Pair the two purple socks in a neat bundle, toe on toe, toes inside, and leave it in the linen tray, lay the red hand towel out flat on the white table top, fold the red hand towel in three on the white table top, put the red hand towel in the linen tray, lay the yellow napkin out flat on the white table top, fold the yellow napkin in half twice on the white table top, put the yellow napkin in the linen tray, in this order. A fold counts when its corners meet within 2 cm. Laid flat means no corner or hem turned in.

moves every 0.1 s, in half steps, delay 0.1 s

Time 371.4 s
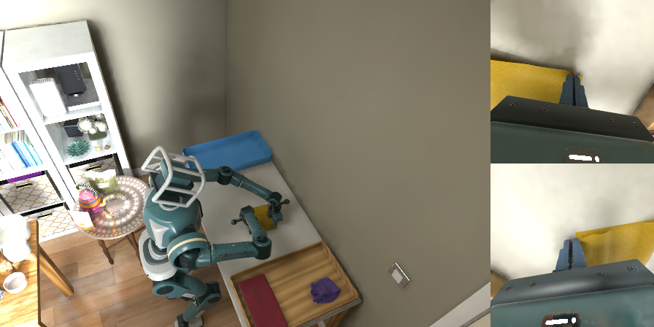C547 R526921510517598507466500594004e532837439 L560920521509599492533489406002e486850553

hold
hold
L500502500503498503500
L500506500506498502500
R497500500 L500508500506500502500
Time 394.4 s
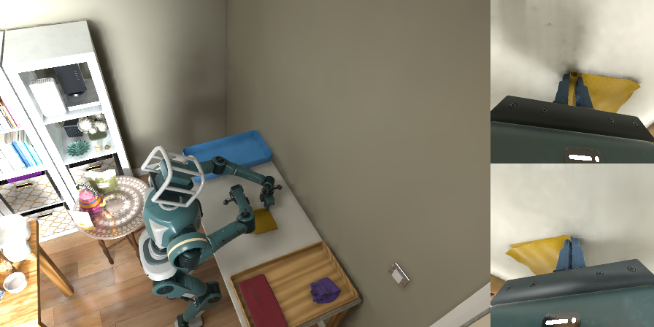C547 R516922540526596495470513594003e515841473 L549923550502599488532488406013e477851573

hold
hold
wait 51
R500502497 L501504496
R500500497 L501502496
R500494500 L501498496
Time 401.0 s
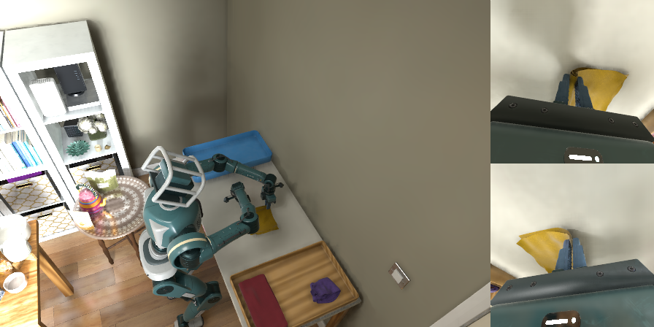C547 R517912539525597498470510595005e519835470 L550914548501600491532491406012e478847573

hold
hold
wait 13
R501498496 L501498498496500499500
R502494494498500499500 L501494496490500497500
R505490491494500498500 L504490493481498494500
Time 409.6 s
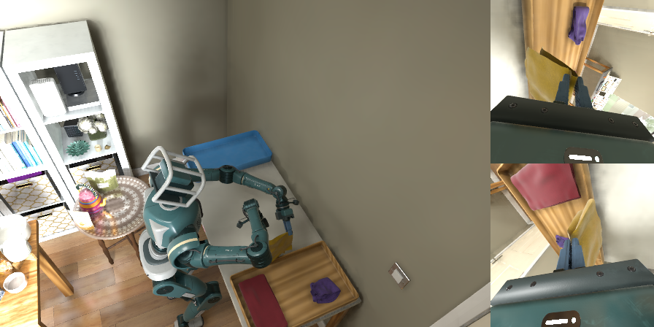C547 R539868463537585462477548585002e526800411 L570868473526565429526424440012e489841548

hold
hold
hold
hold
hold
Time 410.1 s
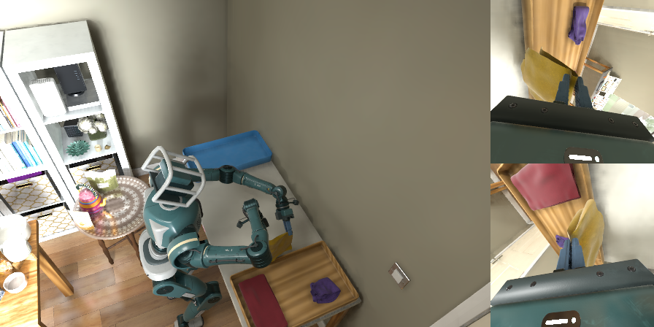C547 R539868463537585462477548585002e526800411 L570868473526565429526424440012e489841548

hold
hold
hold
hold
hold
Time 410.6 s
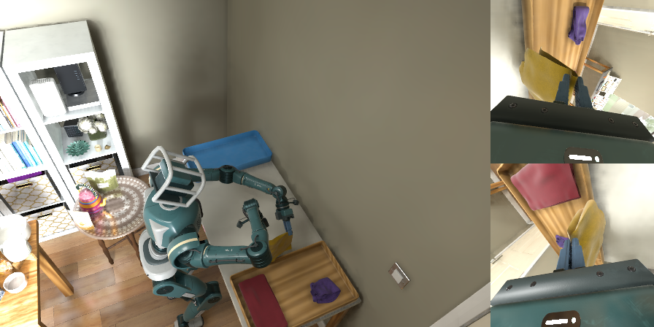C547 R539868463537585462477548585002e526800411 L570868473526565429526424440012e489841548

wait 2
R498498506 L498498506502500501500
R496496515 L496496515
R492494525502500501500 L492492525504500501500
R489492532503500503500e499490523 L490490533506500502500
R486490538506498502500 L488490539507500504500
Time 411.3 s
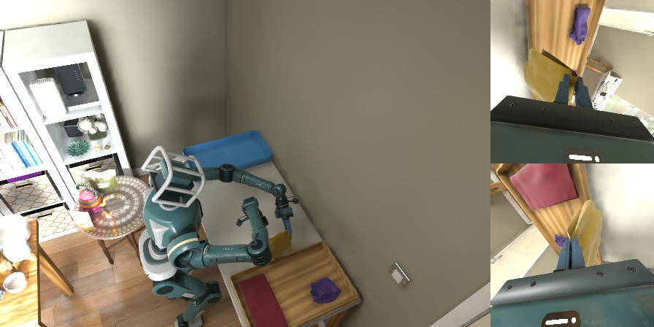C547 R538868466536585462477548585002e526799414 L569867476526566430527425439012e489840550

R485488542506498502500 L487490544507500504500
R485490542506498502500 L486492541510500503500
R486496538506498502500 L488496539510500503500
R489506532506498502500 L489506535507500504500
R490516531506500502500 L489518532507500504500
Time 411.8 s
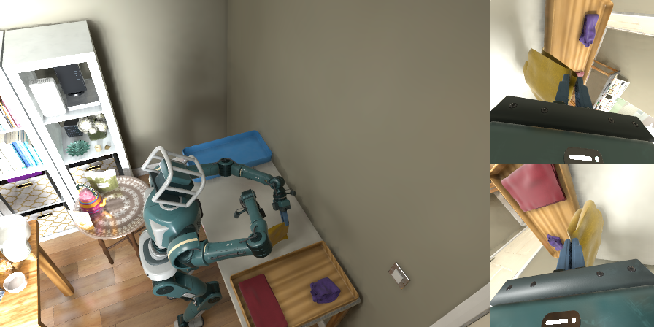C547 R534865476535588467475543587002e526798421 L566865487524572435529431433012e487837558

R493528530506500502500 L490532531509500505500
R491538529506498502500 L491540529509502505500
R491544529506498502500 L493546530510502503500
R490544531506498502500 L491546532510500503500
R489540532506498502500 L491544532509500502500
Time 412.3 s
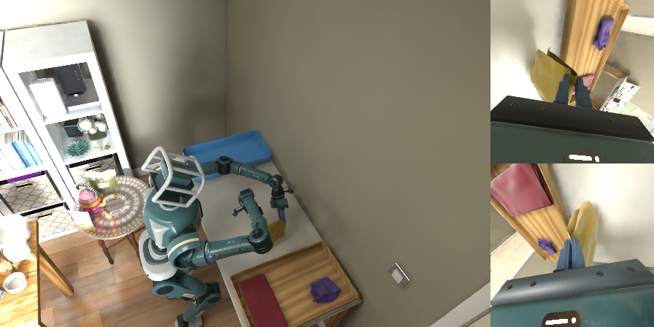C547 R532873484534590472473538589002e528802428 L563873495521578441530438428012e485839562

R489538532 L490540533507500504500
R489538532504500501500e502516535 L489540535509500505500
R487538534504500501500 L489538535510500503500
R487538537504498501500 L489538535510500503500
R487538537 L489540535509500502500
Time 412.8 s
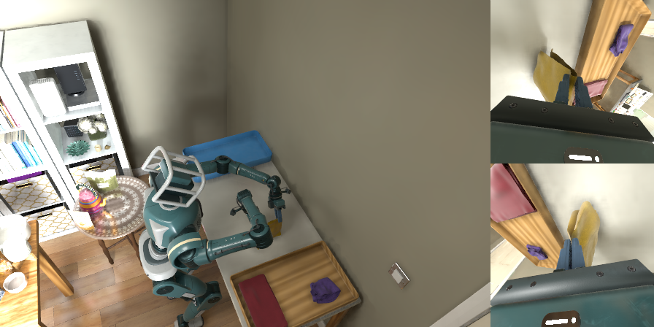C547 R529883493533591476472534590002e529807437 L561884504518583448532445423012e483842566

R487538537503498503500 L487542537507500504500
R485538537 L487540537509500505500
R486538538504500501500 L487538537510500503500
R488540539504500501500 L486540538510500503500
R486540538504498501500 L488542539510500503500
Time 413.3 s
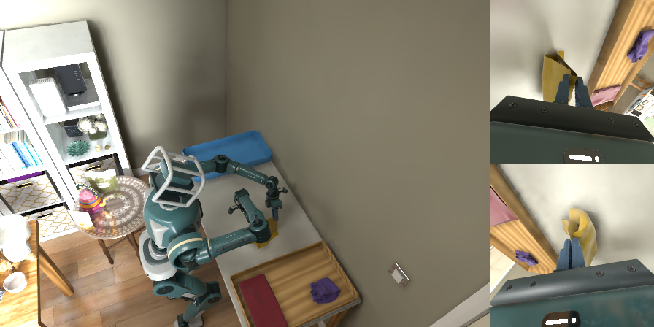C547 R525894503532592478471531590002e528815447 L557895513516588455534452419012e480845570

R486540538504498501500 L488542539509500505500
R486540538 L488542539509500505500
R486538538504500501500 L487540537509500502500
R486534535 L487536534509500502500
R487532531504498501500 L487532534507500504500
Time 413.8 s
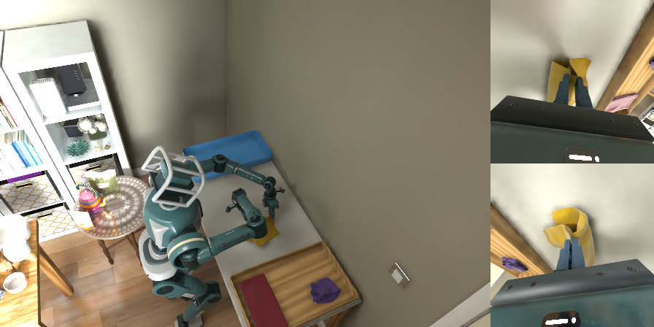C547 R522904513531593481470528591002e526823457 L554906524513592462535460415012e477848573

R487530531 L487530534507500504500
R487528531503500503500 L487528531506502502500
R487526531503500503500 L487528531506502502500
R487524531504498501500 L487528531506500502500
R488522529 L490526528506500502500
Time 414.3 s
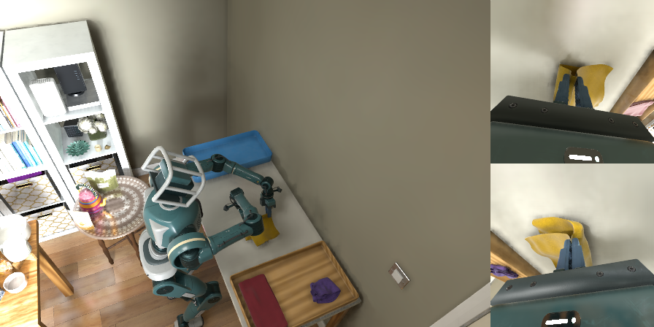C547 R518912521529594484469525592002e523829464 L550914532510594468536466413012e475850576

R489518525503500500500 L491522523504500501500
R492514519 L493516518
R494510513502500501514 L495508512503500500507
R497504510502500501507 L495502509
R496500507502500501514 L496500507500500500515
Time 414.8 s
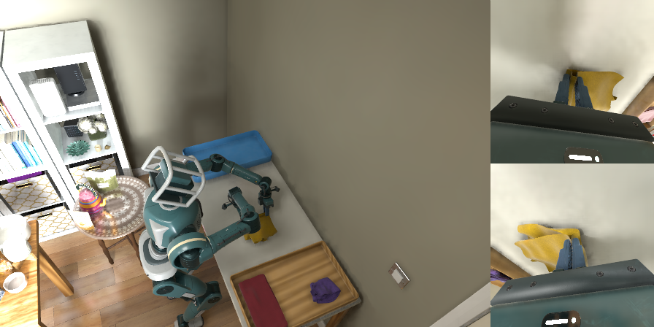C547 R516917528529595486468524592009e520833469 L548919538509595471536470412014e473851578

R495498509 L495498512
R495498512500500500518 L496498515500500500515
R495498512 L495496512
R497496510 L496494507
R499486504502498501500 L499486504503500503500
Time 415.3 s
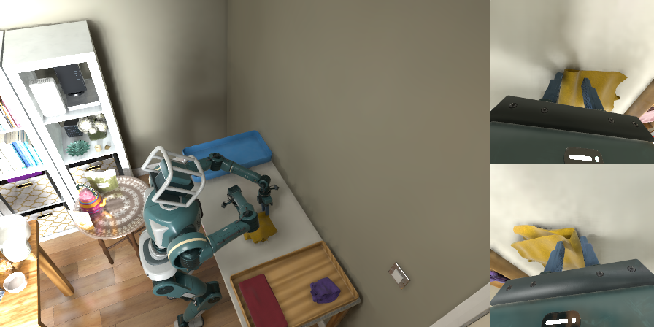C547 R515916530529595486468523592032e518833471 L547919541509595471536470412038e471851580

R498476499504498501500 L500474503507500504500
R500464494509498502500 L500460500510500503500
R499456492510498503505 L498454499513500506500
R501456490509498505500 L500458500513500506500
R502464488509498505500 L500468497513500506500
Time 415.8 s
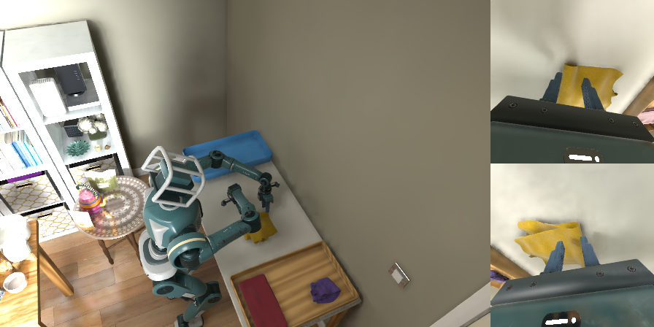C547 R514909530528596492466518593034e521829467 L547911542506597478537477410038e473846580

R504472483507502504500 L502482494512498505500
R505478473506506502500 L508490488509492502503
R509480458506512502500 L511494478507486504500
R514482446505518504500 L515496470507480504495
R519484435506524505500 L518496460507474504500
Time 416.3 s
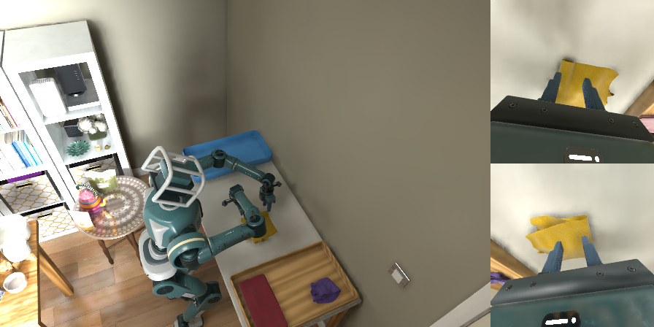C547 R516901523525597498470510595037e526823457 L548906539503599488543488410041e477842576

R521484426506528505504 L522496456507470504500
R524486418505530504500 L524496450507468504500
R524488416503532503500e514482418 L525498445507466504500
R525488414503534503500 L526498444506464502500
R523488420505532504500 L525498448506466502503
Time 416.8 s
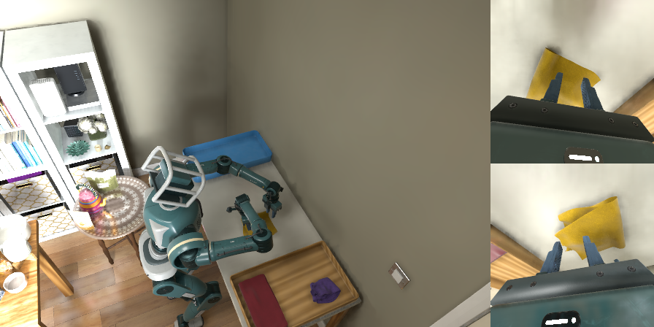C547 R522897504521598497494504600041e532820436 L554905527502600495566495425036e485840563

R514494449503520503500 L514498468504478501500
R506500481500508500503 L505498488502492501496
hold
L502500501498500499500
R500500500500500500495
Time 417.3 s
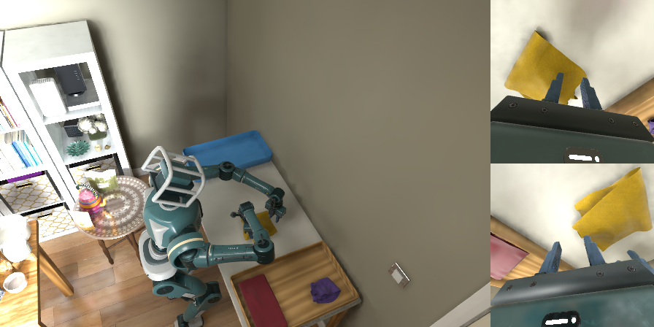C547 R525896493519598496510502600044e532818425 L557905520501600498577498437034e488840553

hold
hold
hold
hold
R509496471502512501500 L508500481502488501503
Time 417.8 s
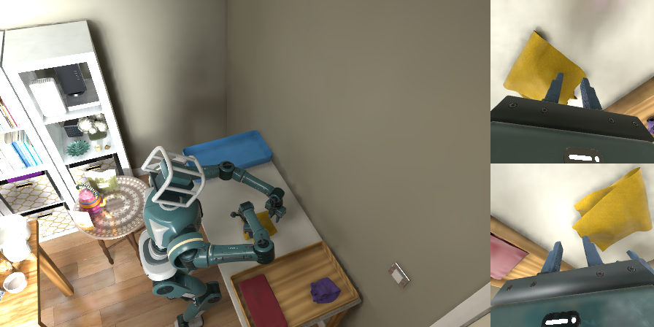C547 R525896493519598496510502600039e532818425 L557905520501600498577498437034e488840553

R519494443503522503500 L518498463503474503500
R521492434504526501504 L519498453505472504497
R515494445503522500500 L517498462503476503500
R511494462502516501497 L511500475502484501500
R508498475500510500500 L509500484500490500500
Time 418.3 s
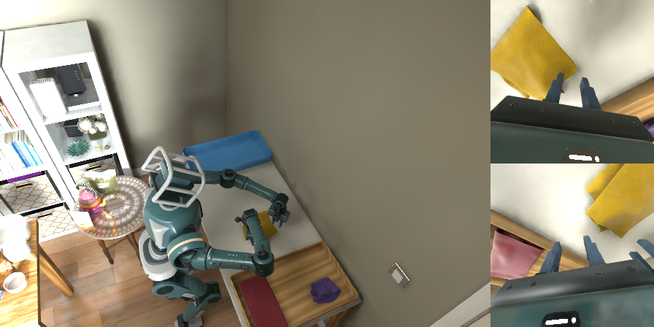C547 R529894480517598496527500596043e531818412 L561905511499600500588501453032e491840540

R505500488500506500500 L505500491500494500500
R501500496
hold
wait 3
L500508500
L502516501501498498505
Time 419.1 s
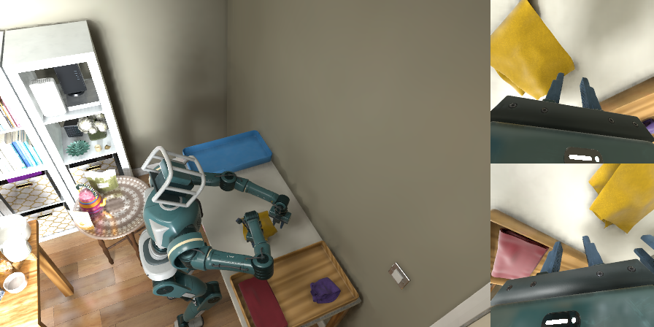C547 R530894478517598495531499595040e530818408 L562905510499600500590501456032e491840535

L500528500500496497500
L500536500498496496500
L500544500498496496500
L503544500500496497500
L501540498500496497500
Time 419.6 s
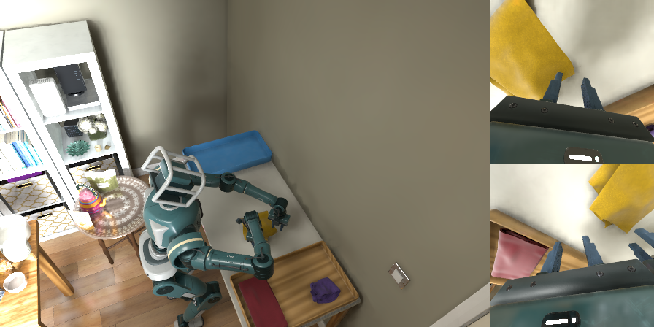C547 R530894478517598495531499595040e530818408 L562912510502600500591498459037e491844536

L501532498
L502526501500498500503
L500520500500500500500
L500516497500500500496
L500514503
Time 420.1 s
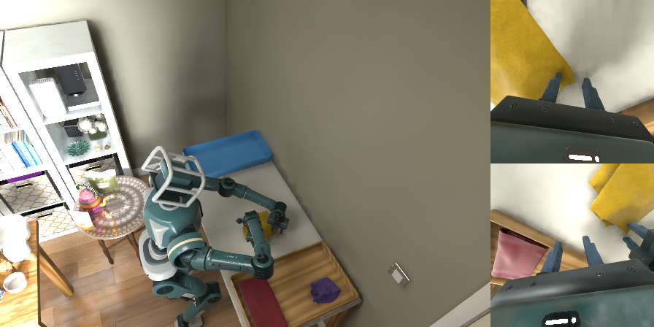C547 R530894478517598495531499595040e530818408 L562920510502600500592498461040e490848531

L500510500
L500506500500500500495
L499504502
L496504502500500497495
L496504502
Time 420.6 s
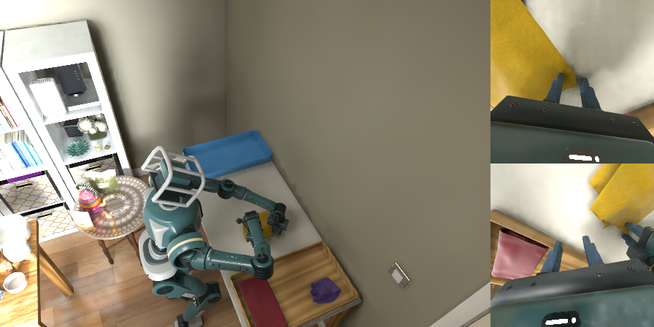C547 R530894478517598495531499595040e530818408 L562923510502600500592498461031e490849529

L495504503498500499495
L495504503498500499500
L495504503498500499496
L493504505498500499500
L495504503500500497495
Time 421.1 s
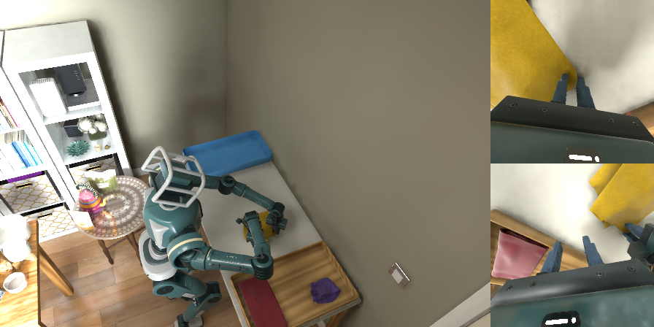C547 R530894478517598495531499595040e530818408 L561923510504600499592496461017e489849537

L495504503498500496500
L495504503498500496497
L492504504498500496500
L493504502498500496497
L495504503
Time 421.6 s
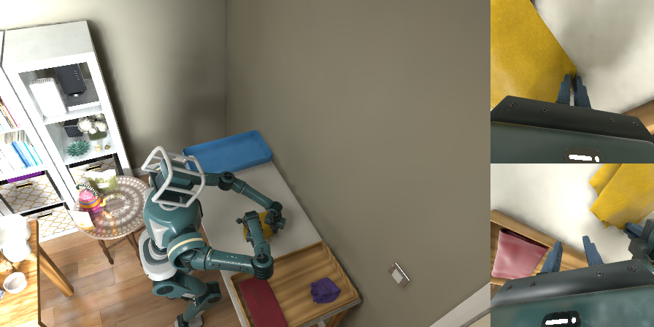C547 R530894478517598495531499595040e530818408 L560923511508600498592492460008e489849544

L496504502500500500505
L497504503
L497504503500500500497
hold
hold
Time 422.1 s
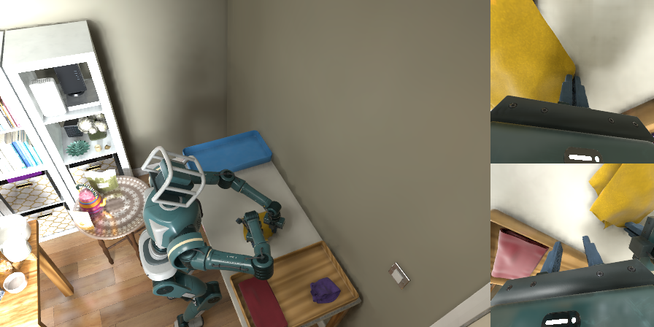C547 R530894478517598495531499595040e530818408 L559923511509600497591491460002e488849546

hold
hold
R502500501500502500500 L497496503500502503500
R503500500500506500500 L496486507502504504500
R503500500500510500500 L497470510502508507500
R503500500500516503500 L494456513504514508500
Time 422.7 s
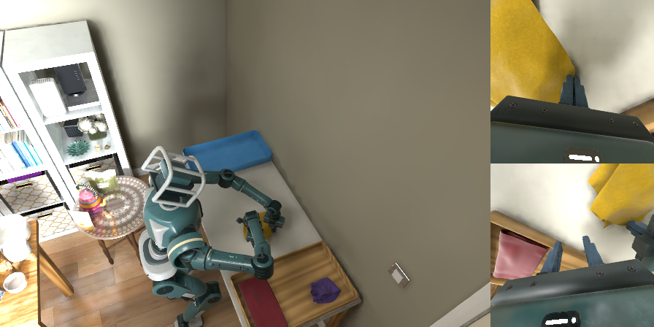C547 R530894478517598495533499594040e530818408 L558921512507600498591493459002e488848547

R503500503500520503500 L496446517505518510500
R504500501502524501500e500494506 L495444522505520510500
R504500501502526501500 L492448522505520507500
R506500502502526501500 L491452523503520505500
R507500504500526503500 L491456526500522503500
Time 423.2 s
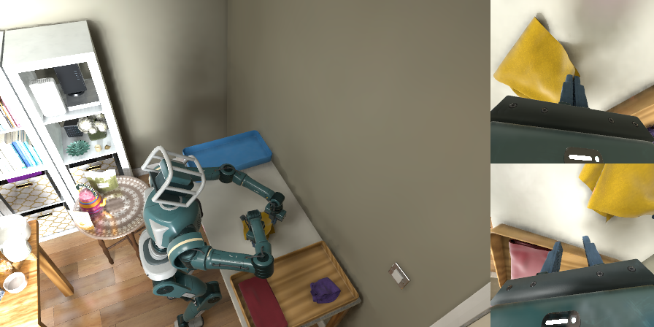C547 R532894478513599493552499585040e531818409 L556907517500600501583501444002e489841549

R507500504500528503500 L491458529500524500500
R510500506503528503500 L487460534500526500500
R514502509503528503504 L486460538502528501500
R520502514503532503500 L485462542502532501500
R523504519503534503500 L484464544499532502500
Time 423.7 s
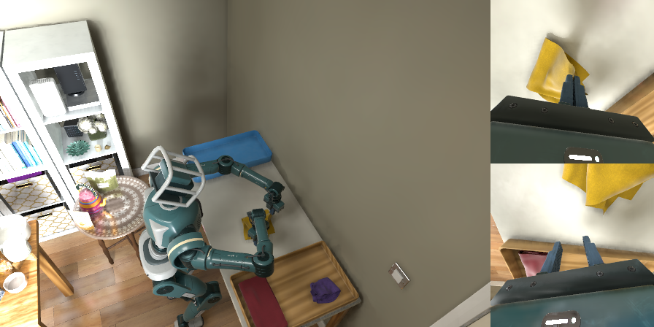C547 R535894480509599491572500569044e531819411 L553896526499600502567502426002e487835559

R528504523505534504500 L483468545499532502500
R529504527506536502500 L485472545500534500500
R532506530506536502500 L486482541500532500500
R533506533506536502500 L486488538500532500500
R534506531504536501500 L486494535502532501500
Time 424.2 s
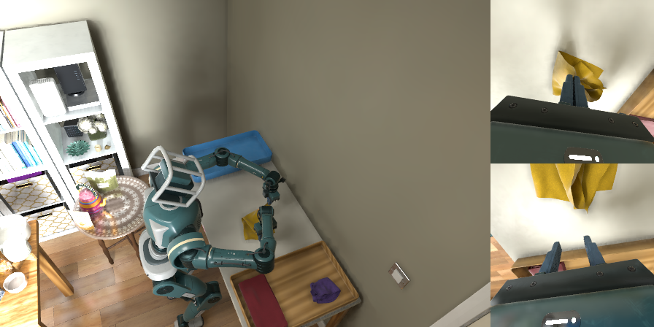C547 R543895487503600494591500542044e532822416 L549889538500600502542502409002e482831570

R533508533504536501500 L487498534502532501500
R531508531504536501500 L487504534499532502500
R530508530504534501500 L487504534499534502500
R528510532503532500500 L487504534500536500500
R526512535503532500500 L487504534500536500500
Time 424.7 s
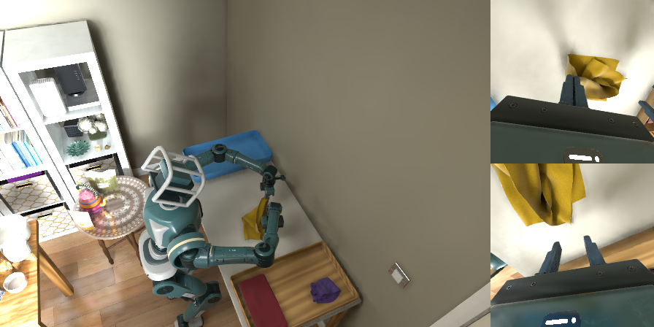C547 R552897495500600497599500510044e533825424 L546889547500600502513502401002e478830577

R525514539504534498500 L489506532500534500500
R523518541504536498500 L490506531500532500500
R523518541501536498500 L490504528500530500500
R522518539501532498500 L489504525500528500500
R522518537501528498500 L490504521500524500500
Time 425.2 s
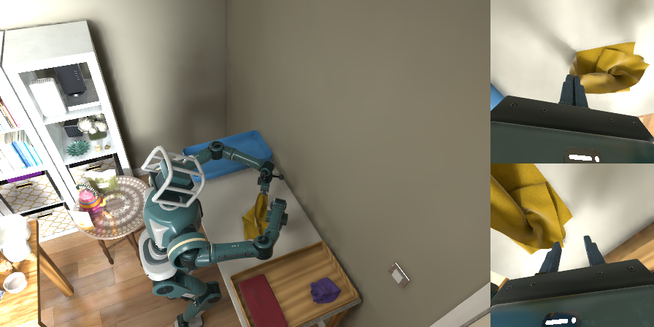C547 R559901505500600498598500478044e533829435 L543890555501600502483502402002e473831582

R518516531503526500500 L494504516502520501500
R512514523503518500500 L495504512502516501500
R507508516501512498500 L496502507500510500500
R504504508
hold
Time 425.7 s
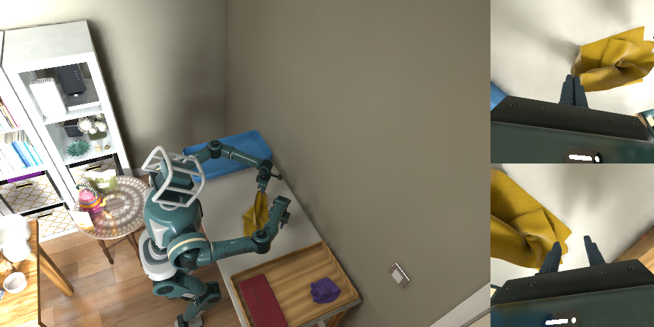C547 R562905511500600500592500461044e531833444 L541891559501600502469502405002e471831584

hold
hold
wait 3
R499506502500502500500
R497516500500506500503
R494528500500510500500
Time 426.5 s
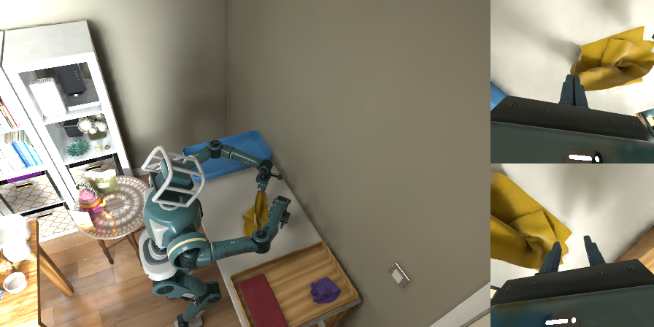C547 R562905511500600500592500461044e531833444 L541891559501600502469502405002e471831585

R492538501500512500496
R490542502502512501500e498514506
R490544502502512501500
R493538499500510500500
R494532500500506500500
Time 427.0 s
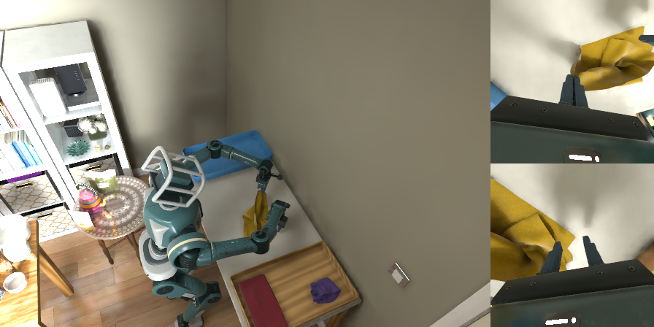C547 R560915511500600500587501452040e530837445 L541891559501600502469502405002e471831585

R497524500500504500500
R499518502
R500514500
R500512500
R501510498
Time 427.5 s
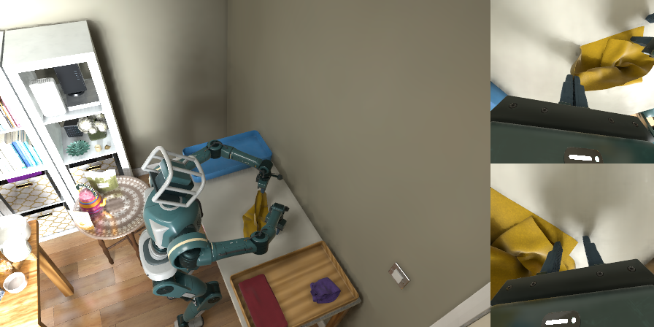C547 R559921511499600500586501449040e529840447 L541891559501600502469502405002e471831585

R500506500500500500495
hold
R497506500500500500494 L502502501
R496506502
R496506502500500500495
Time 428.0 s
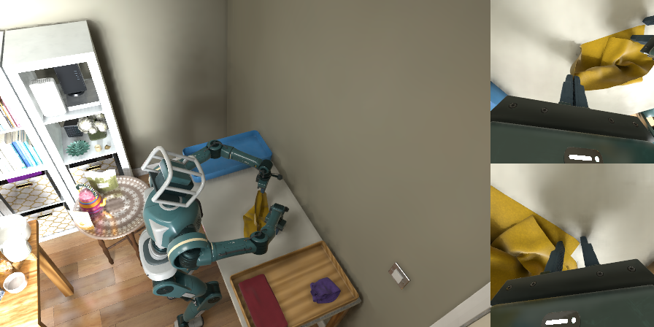C547 R559922512499600500586501449031e529841447 L541891559501600502469502405002e471831585

R495506503
R496506502500500500496
R493506502
R493506502500500500495
R493506502
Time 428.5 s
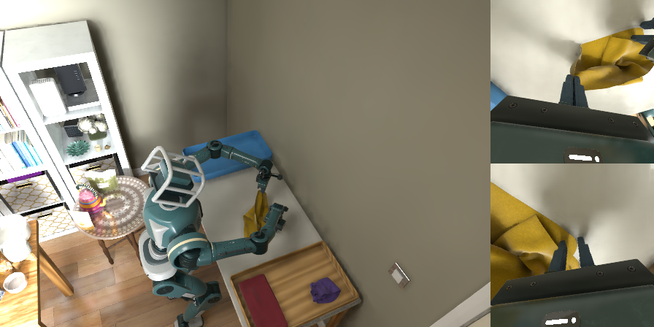C547 R558922512499600501586501449022e529841447 L541891559501600502469502405002e471831585

R496506502500500500496
R493506502502500501500
R493506502502500501496
hold
R496504502500500503497
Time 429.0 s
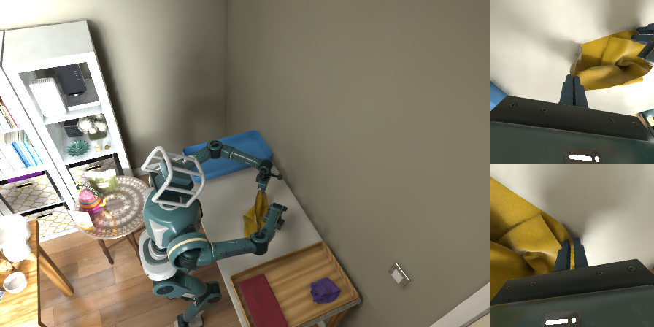C547 R556922513498600502586502449007e529841447 L541891559501600502469502405002e471831585

R493504502
R496506502500500503505
R496506502
R496504502502500501495
hold
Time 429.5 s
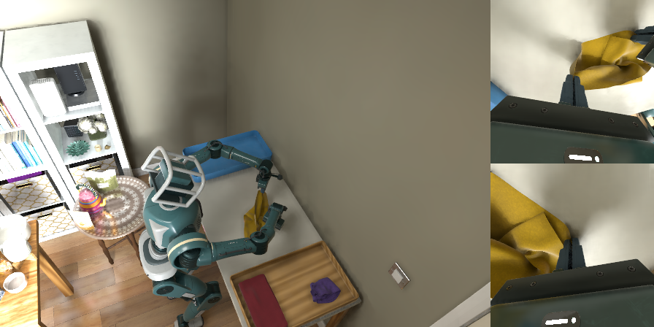C547 R556922513497600502586504449003e529841447 L541891559501600502469502405002e471831585

hold
hold
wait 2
R500498497500498500500 L500498500500502500500
R501488496500496497500 L500496500501504498500
R504472493500492494500 L500490503503508497500
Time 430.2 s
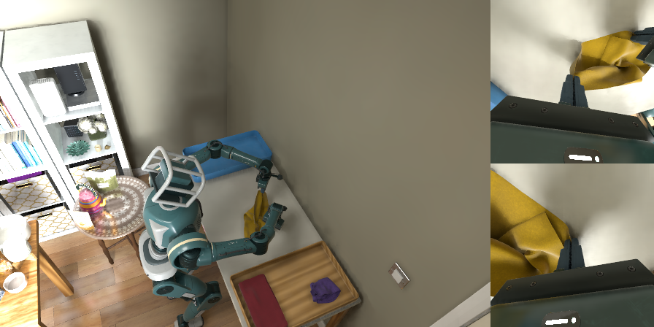C547 R555922514496600503586504449002e529841447 L541891559501600502468502405002e471831585

R506460492500490494500 L499488504501512496500
R509448489501488493500 L499484504501514496500
R509442486499486492500 L499482504502514494500
R510436485499482489500 L499478504504516493500
R510434485499482489500 L499478504504518493500
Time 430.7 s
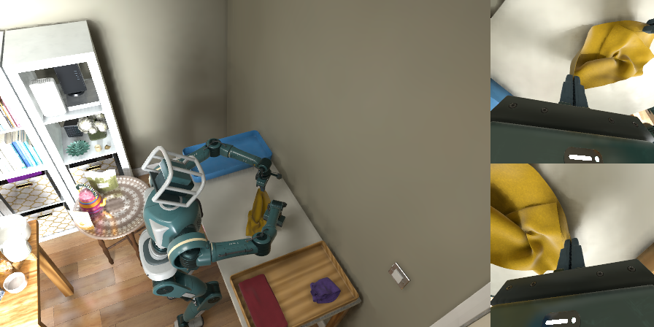C547 R557911511503600503591499458002e531834441 L541887560505600503459505409002e469830586

R510434485501484490500 L500478506504518495500
R510438485501484490500 L500478506504518495500
R512440486501482490500 L500474506505516494500
R512440486502482491500 L499470507505516491500
R513440485502484491500 L499466507506516492500
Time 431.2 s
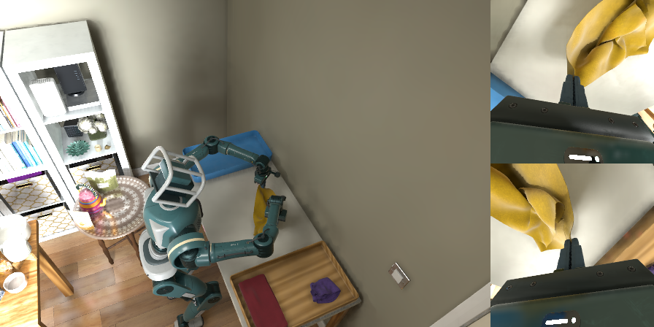C547 R560894508512599504596490473002e532823434 L541881561511599506446511417002e467827589

R516438484501482490500 L501464508506518492500
R516436484499480489500 L501460508506518492500
R517434483499482489500 L501456508506518492500
R516434484499482489500 L501452508508518491500
R516434484499482489500 L501454508508520491500
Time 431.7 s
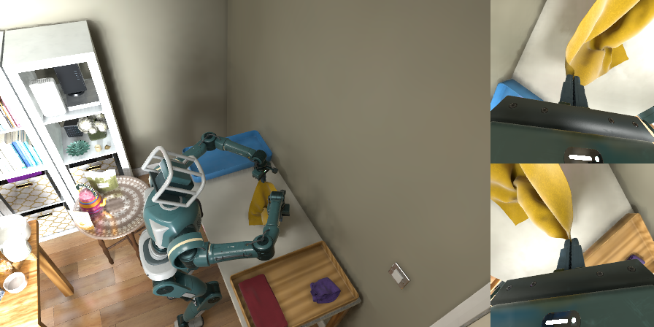C547 R563877504520598508597481488002e532815427 L541871563520598509435520427002e464822591

R514438486499480489500 L501454508508518491500
R515440489499482489500e490468481 L502454507509516492500
R514446493499484489500 L502456507509516492500
R512448495499484489500 L502458507508514494500
R511452496499484489500 L504460508508514494500
